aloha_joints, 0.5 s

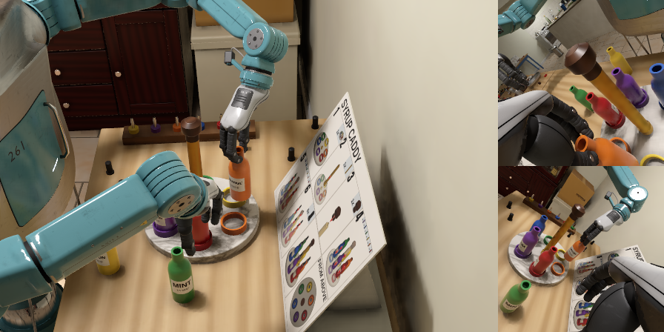R joints 92 43 -76 89 109 -72 -40, 510 -145 247, 0 0 -100, 11 99 0, 59, tips 15 10 124, 21 84 125, 4 84 125. L joints 101 39 -103 81 133 -65 -75, 500 145 183, 2 -3 -100, 25 97 -3, 13, tips 15 -32 124, 24 -60 125, 6 -60 125. Torso joints 325. Base. Camera 789 -874 1026, -20 74 -64, 97 23 -4
[1.767, 0.680, -1.802, 1.415, 2.316, -1.136, -1.317, 0.14, 0.015, -0.032, 0.124, 0.024, -0.060, 0.125, 0.006, -0.060, 0.125, 1.600, 0.748, -1.322, 1.552, 1.909, -1.252, -0.694, 0.62, 0.015, 0.010, 0.124, 0.021, 0.084, 0.125, 0.004, 0.084, 0.125, 0.325, 0.000, 0.000, 0.000]

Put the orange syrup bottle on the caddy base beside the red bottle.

[1.722, 0.584, -1.791, 1.405, 2.301, -1.077, -1.321, 0.00, 0.017, -0.049, 0.118, 0.022, -0.050, 0.122, 0.006, -0.051, 0.121, 1.596, 0.748, -1.323, 1.552, 1.908, -1.250, -0.696, 0.62, 0.015, 0.010, 0.124, 0.021, 0.084, 0.125, 0.004, 0.084, 0.125, 0.326, 0.000, 0.000, 0.000]
